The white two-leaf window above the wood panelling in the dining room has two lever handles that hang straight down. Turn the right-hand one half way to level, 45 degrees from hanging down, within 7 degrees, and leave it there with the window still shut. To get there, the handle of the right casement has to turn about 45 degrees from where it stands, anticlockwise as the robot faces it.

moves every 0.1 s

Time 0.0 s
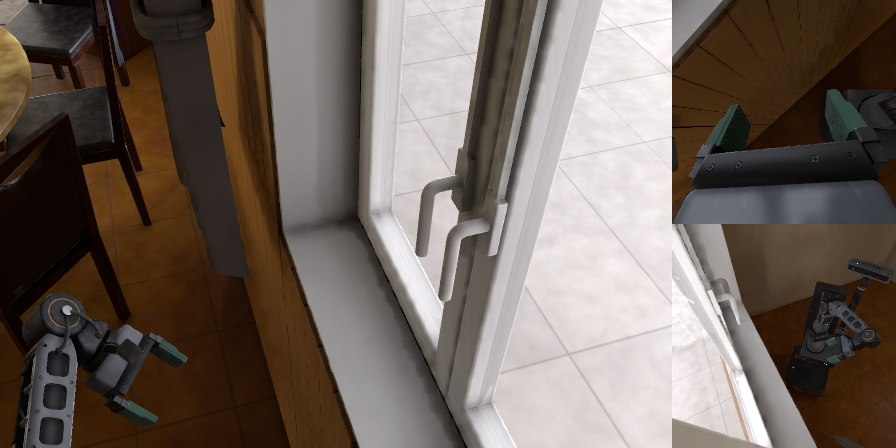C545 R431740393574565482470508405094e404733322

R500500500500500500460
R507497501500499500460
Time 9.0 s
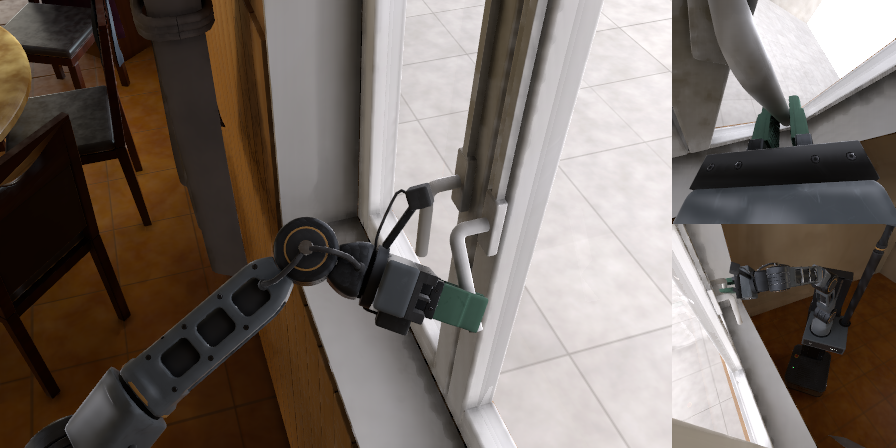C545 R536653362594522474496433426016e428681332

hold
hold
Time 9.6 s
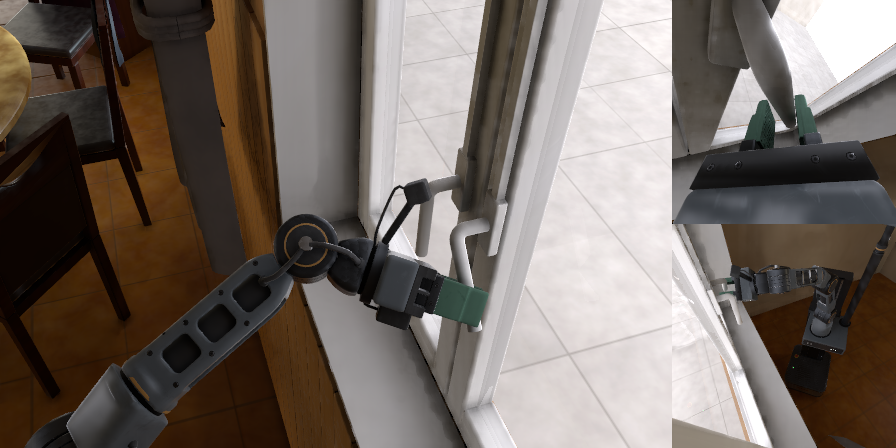C545 R536653364595521475496431428028e428681333

hold
hold
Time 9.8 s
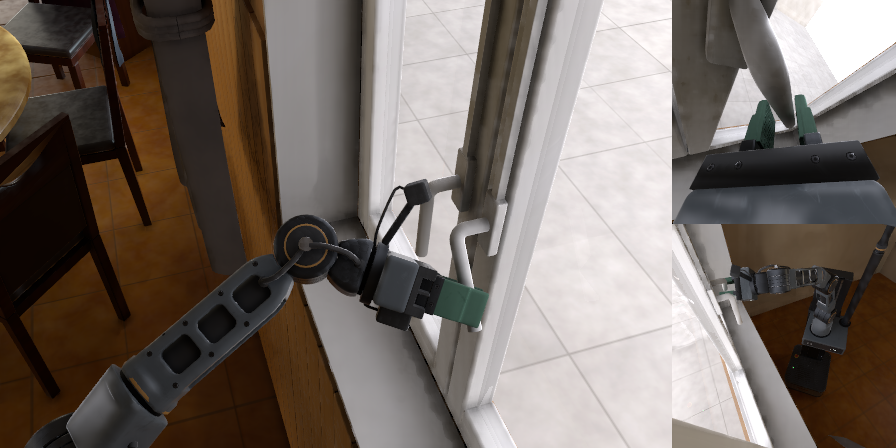C545 R536653364595521475496431428028e428681333

R492501499500500500516
R482503498500500500531
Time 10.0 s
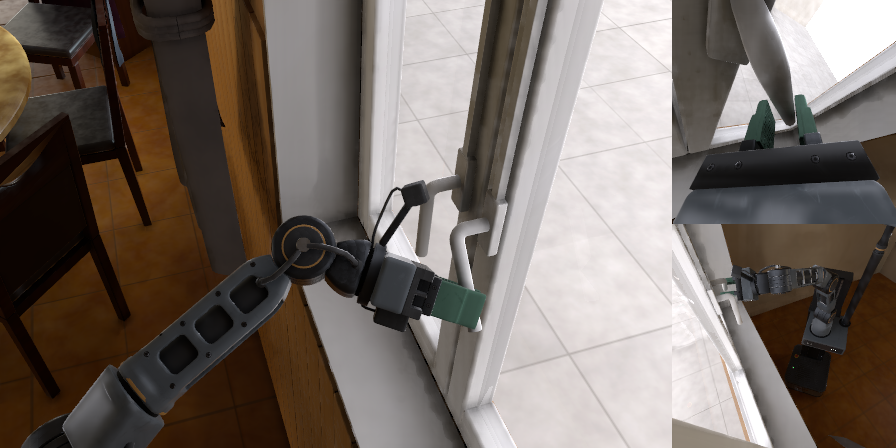C545 R534653363595521475496431428028e427681332

R471504496
R464506496500500500540
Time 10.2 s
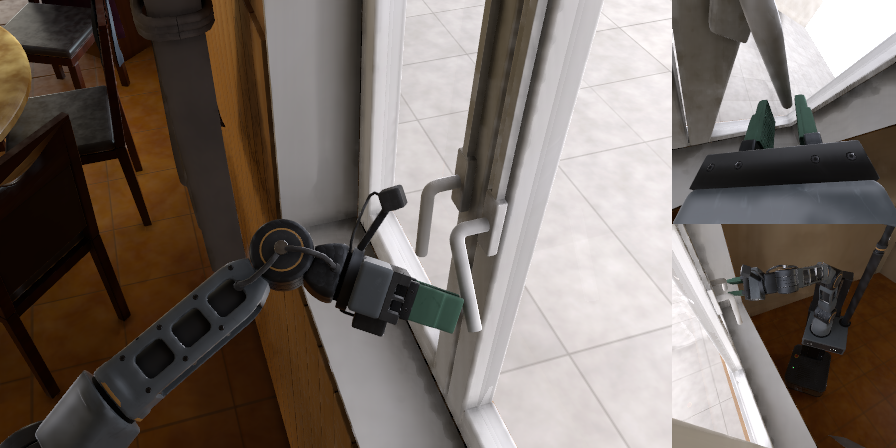C545 R528654362595520475495431428030e421679329

R461507496500500500540
R462507495500500500540
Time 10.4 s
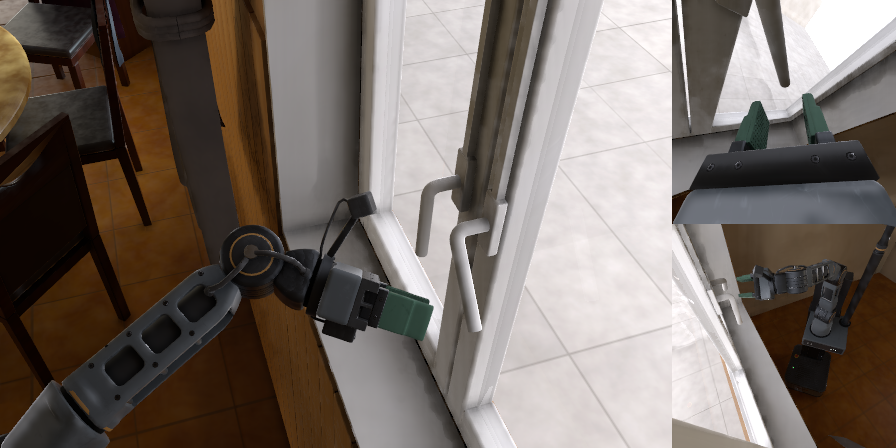C545 R519656362595520475495431428048e414677324

R469506496500500501540
R478504497500500501537
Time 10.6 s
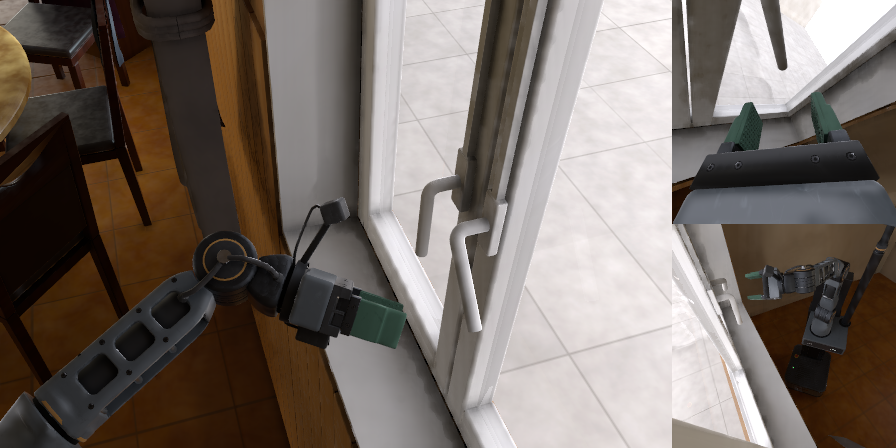C545 R513657361595520475496431428066e409676320

R489502499
hold
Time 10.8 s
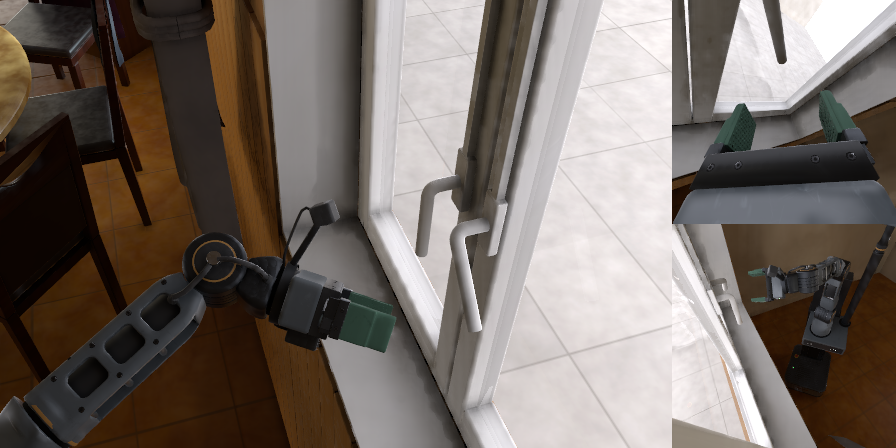C545 R511657361595520475496431428084e407676318

hold
hold
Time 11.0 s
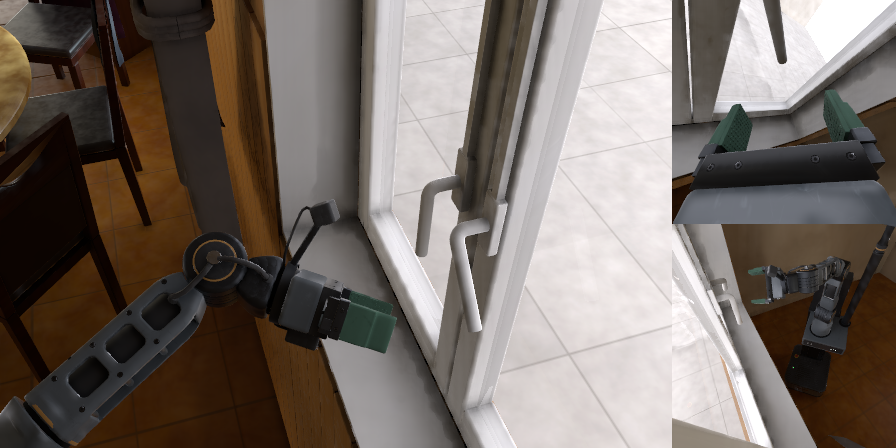C545 R512657361595520475496431428090e407676318

hold
hold
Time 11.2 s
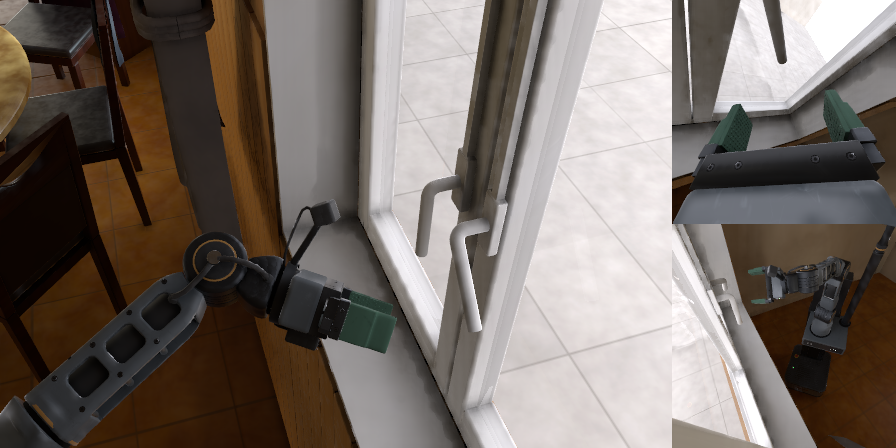C545 R512657361595520475496431428090e407676318

hold
hold
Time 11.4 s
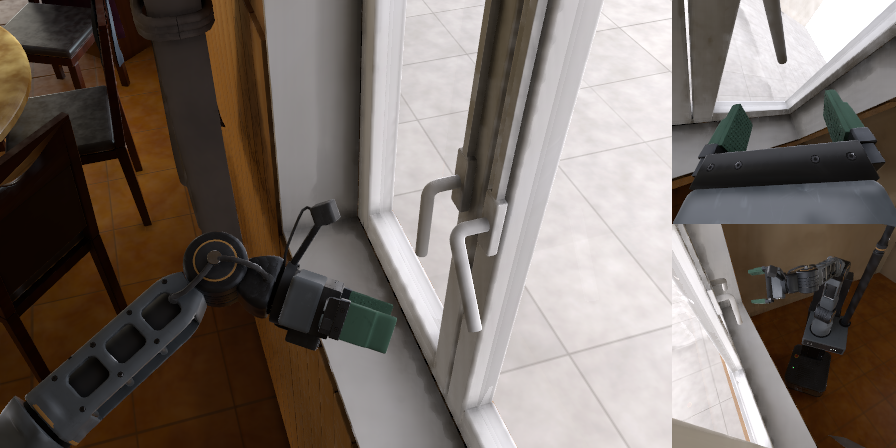C545 R512657361595521475496431428090e407676318

hold
hold
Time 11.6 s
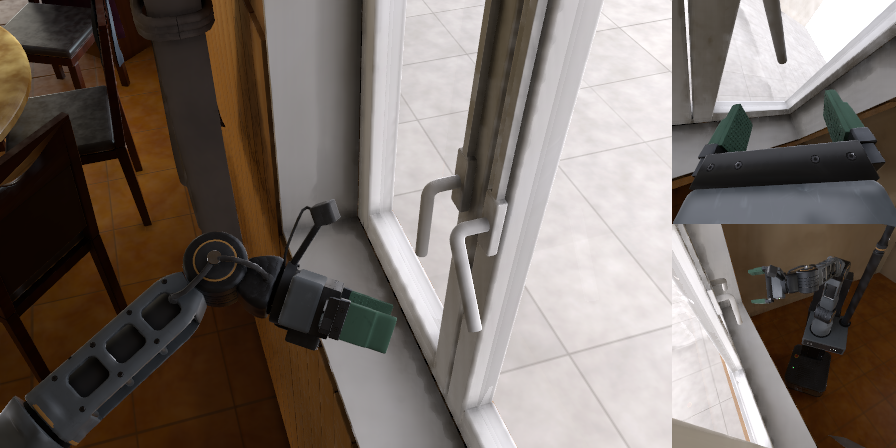C545 R512657361595521475496431428090e407676318

done
